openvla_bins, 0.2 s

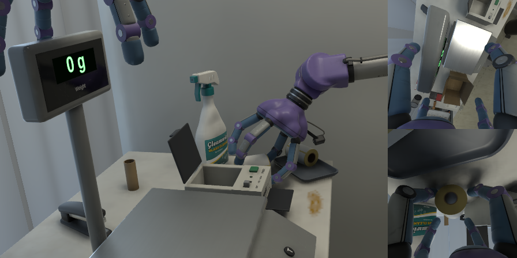R 142 85 1013, -57 81 15, -51 -21 -84, 101, tips 0 -60 178, 62 0 179, 0 61 179, -60 0 179. L -143 -105 524, 9 94 32, 72 -28 64, 195, tips 0 110 179, 110 0 179, 0 -110 179, -110 0 179. Camera 1224, -9 -94 -32

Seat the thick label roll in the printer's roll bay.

128 128 128 128 128 128 138 128 127 128 126 128 128 128 127 128 128 128 128 128 128 128 128 128 128 255 128 128 128 128 128 128 128 128 128 128 128 128
